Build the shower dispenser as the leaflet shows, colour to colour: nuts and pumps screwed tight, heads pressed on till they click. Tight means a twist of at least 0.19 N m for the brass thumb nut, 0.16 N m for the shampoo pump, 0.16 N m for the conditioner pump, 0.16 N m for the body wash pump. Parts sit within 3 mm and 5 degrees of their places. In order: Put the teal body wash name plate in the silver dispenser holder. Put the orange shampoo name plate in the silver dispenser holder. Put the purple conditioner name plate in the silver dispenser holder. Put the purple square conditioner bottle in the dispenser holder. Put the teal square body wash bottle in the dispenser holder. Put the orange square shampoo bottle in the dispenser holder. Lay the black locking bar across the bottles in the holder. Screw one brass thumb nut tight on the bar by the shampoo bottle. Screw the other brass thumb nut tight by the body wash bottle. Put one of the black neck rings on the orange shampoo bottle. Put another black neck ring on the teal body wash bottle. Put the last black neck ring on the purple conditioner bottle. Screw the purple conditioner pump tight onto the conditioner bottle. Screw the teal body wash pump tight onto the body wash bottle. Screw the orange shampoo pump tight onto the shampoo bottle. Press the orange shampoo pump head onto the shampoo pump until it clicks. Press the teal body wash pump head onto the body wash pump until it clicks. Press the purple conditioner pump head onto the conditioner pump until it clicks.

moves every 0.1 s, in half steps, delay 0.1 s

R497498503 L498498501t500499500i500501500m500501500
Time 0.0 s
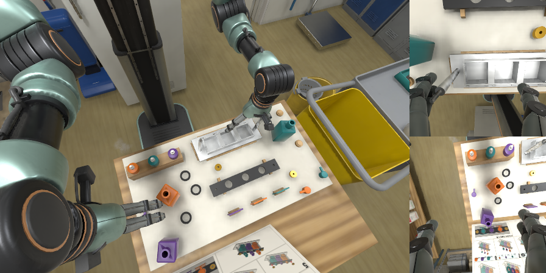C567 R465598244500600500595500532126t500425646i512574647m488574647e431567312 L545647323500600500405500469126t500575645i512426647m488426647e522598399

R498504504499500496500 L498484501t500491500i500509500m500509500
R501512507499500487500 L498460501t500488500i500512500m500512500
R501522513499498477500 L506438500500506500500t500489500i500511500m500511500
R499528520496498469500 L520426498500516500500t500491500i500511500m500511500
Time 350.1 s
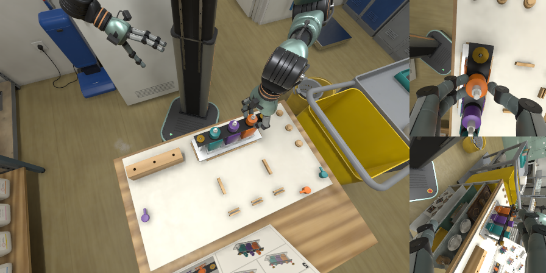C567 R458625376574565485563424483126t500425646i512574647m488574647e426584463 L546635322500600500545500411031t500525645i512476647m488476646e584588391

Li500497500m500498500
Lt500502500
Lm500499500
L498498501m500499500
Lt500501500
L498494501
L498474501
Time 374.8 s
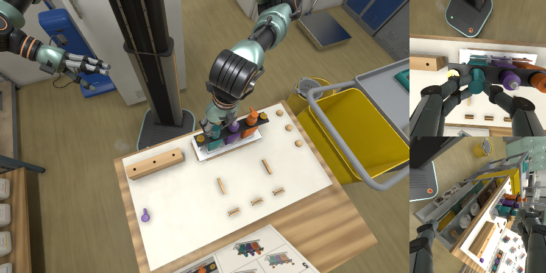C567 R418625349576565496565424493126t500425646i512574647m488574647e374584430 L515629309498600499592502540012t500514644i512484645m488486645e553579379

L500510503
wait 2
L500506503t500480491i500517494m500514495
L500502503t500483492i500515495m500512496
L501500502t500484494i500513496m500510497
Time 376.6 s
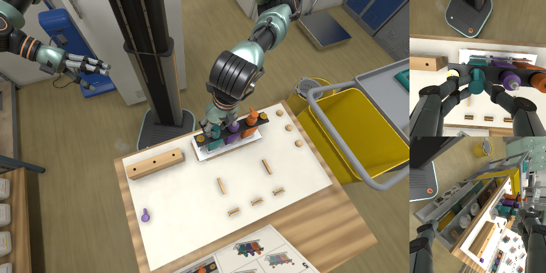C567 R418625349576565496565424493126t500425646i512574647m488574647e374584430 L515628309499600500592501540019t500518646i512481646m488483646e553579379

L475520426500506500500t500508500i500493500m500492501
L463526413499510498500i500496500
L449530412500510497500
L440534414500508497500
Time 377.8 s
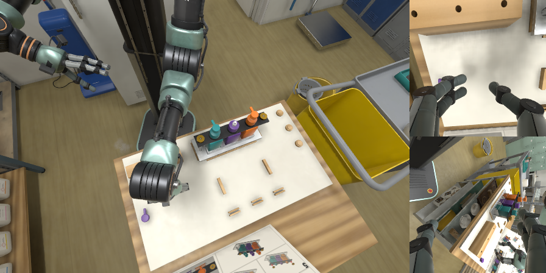C567 R418625348576565496565424493126t500425646i512574647m488574647e374584430 L476651259500600501597500523035t500527646i512474646m488475646e486593338

L433534442497506500500
L438530445498506501500
L448526456498504501500
L461518465498504501500
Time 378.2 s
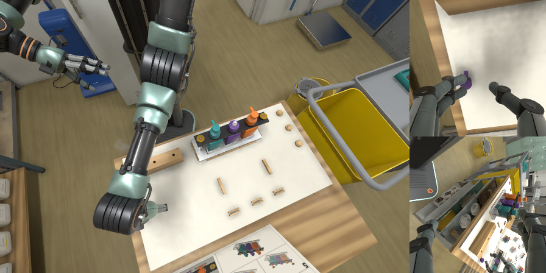C567 R418625348576565496565424493126t500425646i512574647m488574647e374584430 L463657248500600501598499519035t500527646i512474646m488475646e481585326

L477512483
L492502494
hold
hold
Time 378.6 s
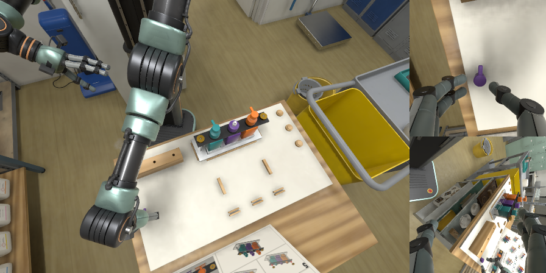C567 R418625348576565496565424493126t500425646i512574647m488574647e374584431 L458660245500600501598500518035t500527646i512474646m488475646e478578318

hold
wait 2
L503500503
hold
L503498503
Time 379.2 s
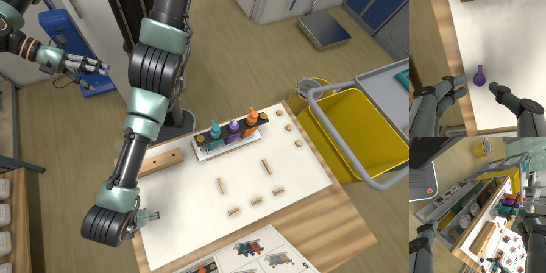C567 R418625348576565496565424493126t500425646i512574647m488574647e374584430 L459660245500600500598500518035t500527646i512474646m488475646e479578318

hold
hold
L501510502499498498500
L503522503499496498500
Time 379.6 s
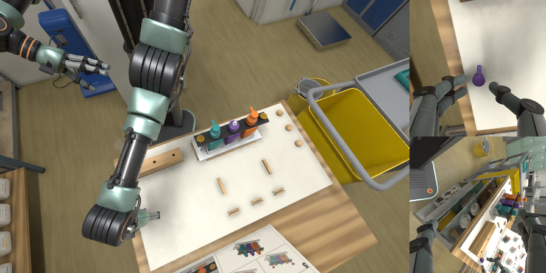C567 R418625348576565496565424493126t500425646i512574647m488574647e374584430 L459660245500600500598500518035t500527646i512474646m488475646e479578318

L503524503
L501520502
L500510503
hold
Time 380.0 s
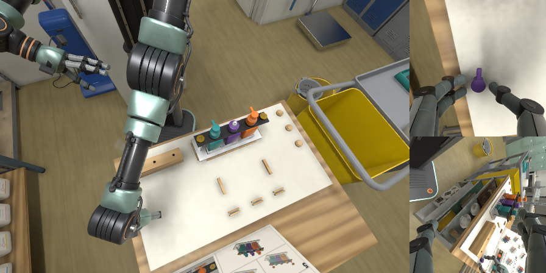C567 R418625348576565496565424493126t500425646i512574647m488574647e374584430 L459665245501600500598499520035t500527646i512474646m488475646e479576316

hold
hold
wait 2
Lt500495500i500504500m500505500
hold
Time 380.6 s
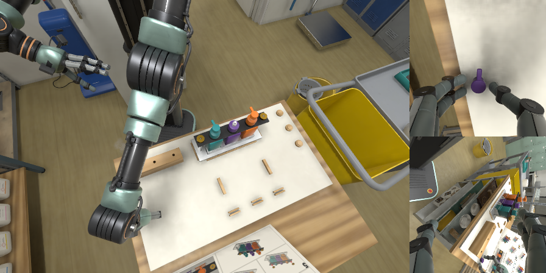C567 R418625348576565496565424493126t500425646i512574647m488574647e374584431 L459665245501600500598499520035t500527646i512474646m488475646e479576316

Lt500495500i500504500
Lt500495500i500504500m500505500
Lt500495500i500504500m500505500
Lt500495500i500504500
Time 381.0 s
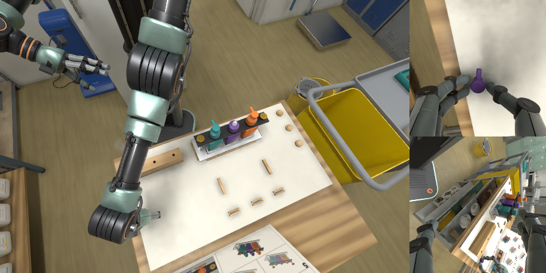C567 R418625348576565496565424493126t500425646i512574647m488574647e374584430 L459665245501600500598499520024t500521646i512479646m488480646e479576316

Lt500495500i500504500m500505500
Lt500499500i500504500m500499500
Li500504501m500499500
Lt500496498i500501499m500503499
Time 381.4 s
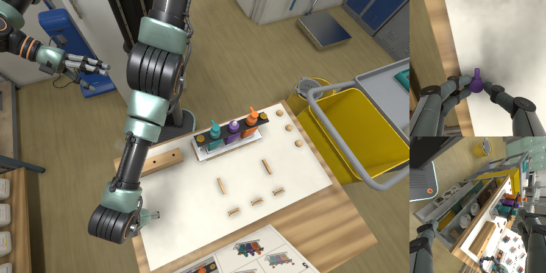C567 R418625348576565496565424493126t500425646i512574647m488574647e374584430 L459665245501600500598499520019t500518646i512482647m488482647e479576316

L501490502t500490496i500504498m500507498
L501476502
L500474503t500491497i500506498m500507498
L501486504t500491497i500507498m500508498
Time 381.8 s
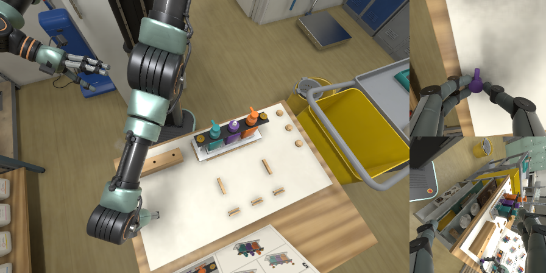C567 R418625348576565496565424493126t500425646i512574647m488574647e374584430 L459663245501600500598499520017t500516645i512482646m488482647e479577317

hold
hold
Lm500508497
B500500505
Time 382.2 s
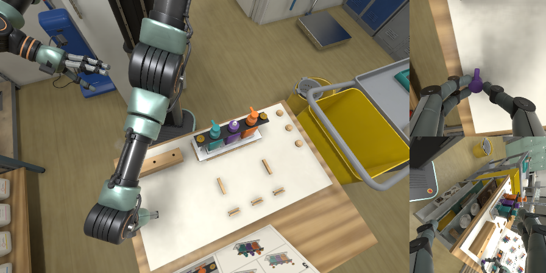C567 R418625348576565496565424493126t500425646i512574647m488574647e374584430 L459662245501600500598499520016t500516645i512482646m488483647e479578318

L501496502 B500499519
B500498536
B500498546
B500498544
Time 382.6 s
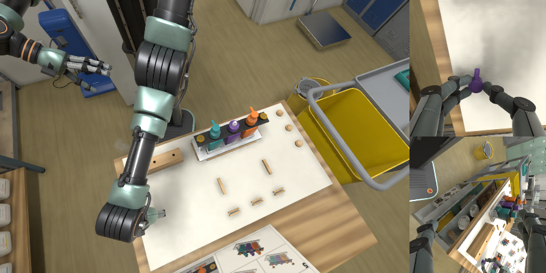C567 R421625347576565501565424497126t500425646i512574647m488574647e371584424 L469661247501600500596499527016t500516645i512483646m488483647e485578322

B500499530
hold
hold
hold
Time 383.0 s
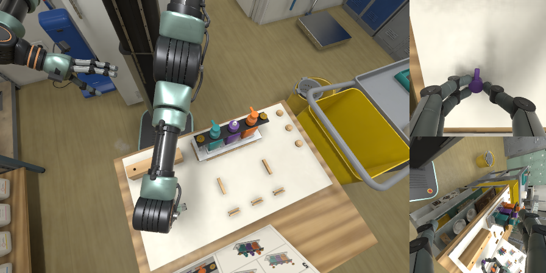C567 R424625345575565507565424502126t500425646i512574647m488574647e369584420 L480662249500600500594500534016t500516645i512483646m488483647e488578324

hold
hold
hold
L519486518
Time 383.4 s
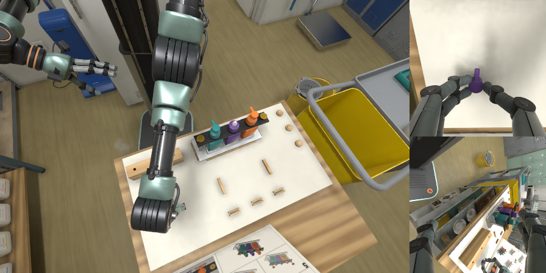C567 R424625346576565507565424502126t500425646i512574647m488574647e369584420 L479661249501600500594499534016t500516645i512483646m488483647e488578324

L536472535
L555462553500498500500
L565454562t500489496i500509497m500510497
L574450568t500488495m500511496
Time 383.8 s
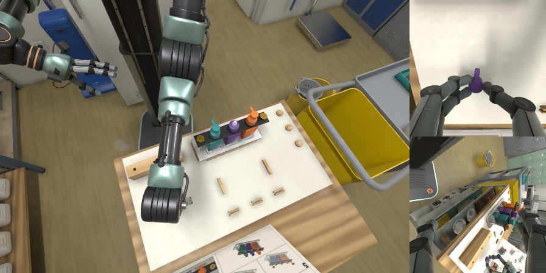C567 R424625345576565507565424502126t500425646i512574647m488574647e369584420 L488655256501600500594500534016t500516645i512483646m488483647e492589338

L574448568500498500500
L572448567
L574448568503498500500
L574450568
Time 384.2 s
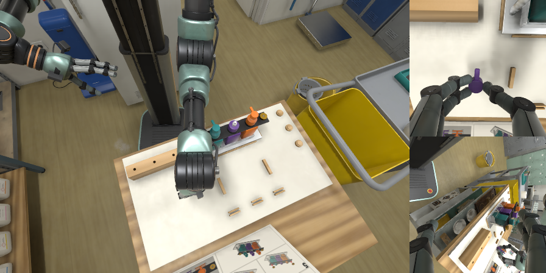C567 R424625346575565507565424502126t500425646i512574647m488574647e369584420 L502646269500600499594500535016t500516645i512483646m488483647e499595349

L575448570
L572448573501498502500
L566450572
L566450578500498500500
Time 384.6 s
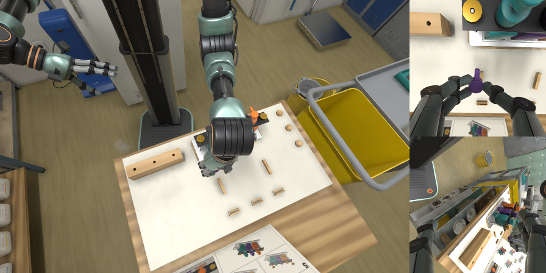C567 R424625345576565507565424502126t500425646i512574647m488574647e369584420 L517635283500600499593500536015t500516645i512483646m488483647e515597360

L560450583500498500500
L542456591503496500500
L527464591
L512476574
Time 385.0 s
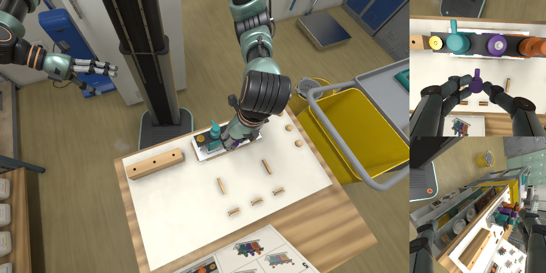C567 R424625346575565507565424502126t500425646i512574647m488574647e369584420 L530624303500600500592500538015t500516645i512483646m488483647e548586380

L505488551
L501496526t500490497m500509497
Lt500492498i500506498m500508498
hold
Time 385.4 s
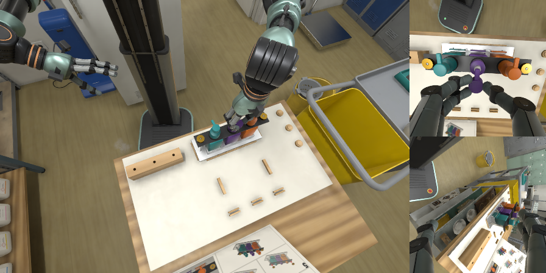C567 R424625346575565507565424502126t500425646i512574647m488574647e369584420 L532622312500600500592500538016t500516645i512484646m488483647e558577386

Lm500508497
Lt500491497
hold
hold
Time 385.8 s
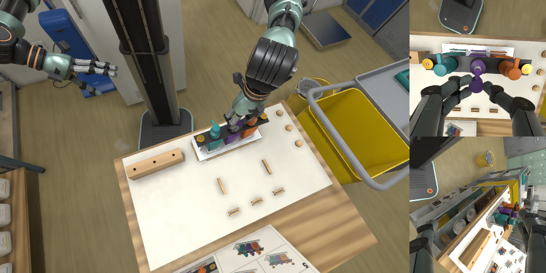C567 R424625346575565507565424502126t500425646i512574647m488574647e369584420 L532622312500600500592500538016t500517646i512484646m488483647e558577386

L496498501
hold
hold
hold
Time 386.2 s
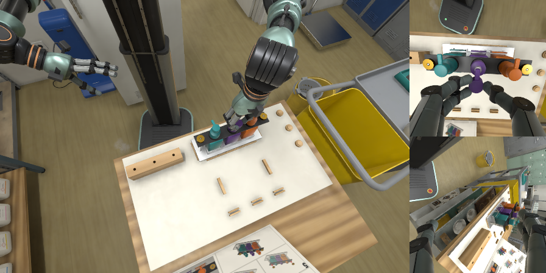C567 R424625346575565507565424502126t500425646i512574647m488574647e369584420 L532622312500600500592500538016t500517646i512484646m488483646e557578386

L496500511499498498500
L494502521
L494504521500498497500
L495504518
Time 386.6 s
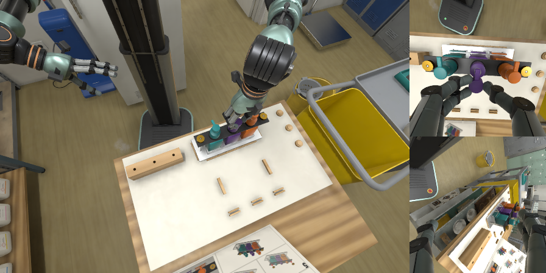C567 R424625346575565507565424502126t500425646i512574647m488574647e369584420 L531622314501600500592500539016t500517646i512484646m488483646e558576388

L495504510
L498504504
L498506501
L498508501
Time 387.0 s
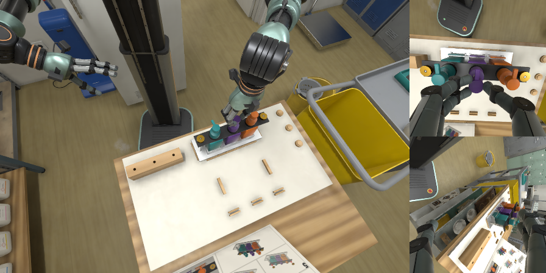C567 R424625346575565507565424502126t500425646i512574647m488574647e369584420 L531623316502600500592498540016t500517646i512484646m488483646e558577390

L498508501
L498506501
L498504501
Lt500490496
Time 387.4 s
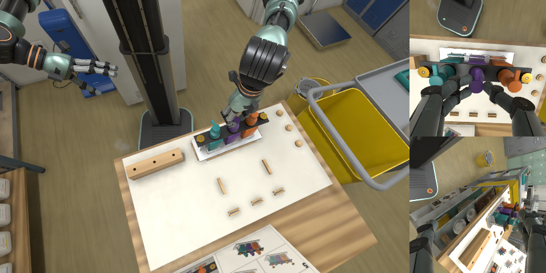C567 R424625346575565507565424502126t500425646i512574647m488574647e369584420 L531625316501600500592499540016t500517646i512484646m488483646e556578390

Lt500488495i500507497m500509497
Lt500487495i500508497m500510497
Lt500485493i500510496m500513495
Lt500477488i500517493m500519492
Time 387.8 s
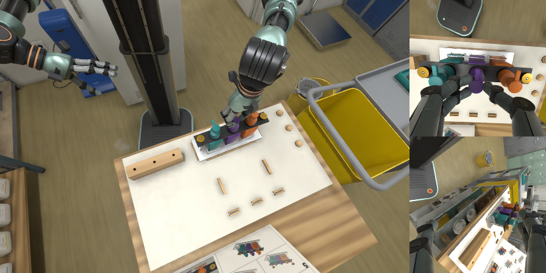C567 R424625346575565507565424502126t500425646i512574647m488574647e369584420 L531625316502600500592499540015t500516646i512484646m488483646e556578390

Lt500475487i500518492m500521491
L498504501
L498510501t500482492i500514495m500517494
L498514501t500481491m500518493
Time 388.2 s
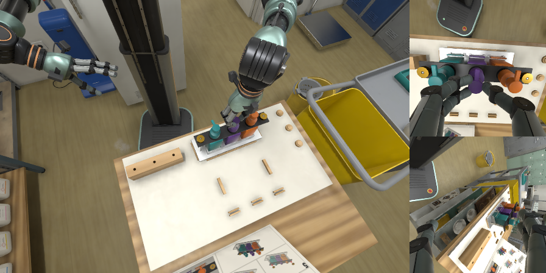C567 R424625346575565507565424502126t500425646i512574647m488574647e369584420 L531626316502600500592499540014t500515645i512484645m488483646e556578390

L498516501t500479490i500516494m500520492
L500518500t500476488i500518493m500521491
L500518500
hold
